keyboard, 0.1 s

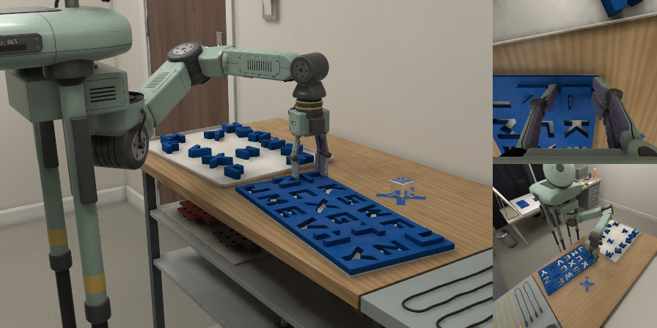R 141 480 1471, 0 100 0, 91 0 42, 59. Base. Camera 517, -1 30 95, 100 2 0

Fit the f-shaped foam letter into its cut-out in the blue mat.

> r3
